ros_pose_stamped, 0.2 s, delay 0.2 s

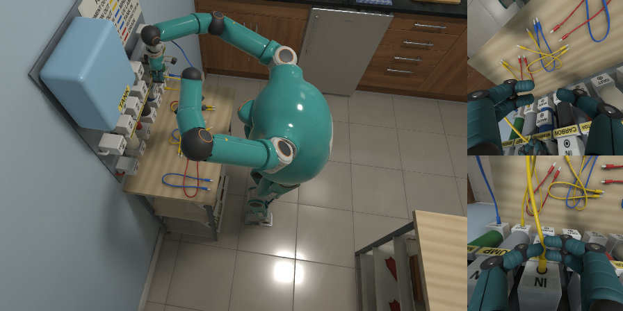R 549 -113 1142, 8 -5 -100, -14 99 -6, 0, tips 0 -11 130, 12 6 131, -12 6 131. L 394 28 1132, 21 -15 -97, 58 82 0, 30, tips 0 25 129, 12 -23 130, -12 -23 131. Base. Camera 94 749 2109, 7 -48 -88, -99 -15 0
right_pose: {position: {x: 0.5489, y: -0.1131, z: 1.1418}, orientation: {x: -0.070, y: 0.996, z: -0.029, w: 0.037}}
right_gripper: {position: 0.0000}
right_thumb: {thumb_x: 0.0000, thumb_y: -0.0106, thumb_z: 0.1300}
right_index: {index_x: 0.0115, index_y: 0.0061, index_z: 0.1312}
right_middle: {middle_x: -0.0115, middle_y: 0.0063, middle_z: 0.1313}
left_pose: {position: {x: 0.3938, y: 0.0282, z: 1.1318}, orientation: {x: 0.301, y: 0.945, z: -0.037, w: 0.125}}
left_gripper: {position: 0.0304}
left_thumb: {thumb_x: 0.0000, thumb_y: 0.0246, thumb_z: 0.1291}
left_index: {index_x: 0.0115, index_y: -0.0227, index_z: 0.1303}
left_middle: {middle_x: -0.0115, middle_y: -0.0231, middle_z: 0.1307}
base: {forward: 0.0000, left: 0.0000, turn_left: 0.000}

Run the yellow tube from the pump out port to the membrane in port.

right_pose: {position: {x: 0.5564, y: -0.1140, z: 1.1411}, orientation: {x: -0.069, y: 0.997, z: -0.028, w: 0.037}}
right_thumb: {thumb_x: 0.0000, thumb_y: -0.0033, thumb_z: 0.1262}
right_index: {index_x: 0.0115, index_y: 0.0011, index_z: 0.1283}
right_middle: {middle_x: -0.0115, middle_y: 0.0011, middle_z: 0.1288}
left_pose: {position: {x: 0.3946, y: 0.0281, z: 1.1317}, orientation: {x: 0.301, y: 0.945, z: -0.038, w: 0.124}}
left_gripper: {position: 0.0309}
left_thumb: {thumb_x: 0.0000, thumb_y: 0.0249, thumb_z: 0.1299}
left_index: {index_x: 0.0115, index_y: -0.0225, index_z: 0.1303}
left_middle: {middle_x: -0.0115, middle_y: -0.0235, middle_z: 0.1310}
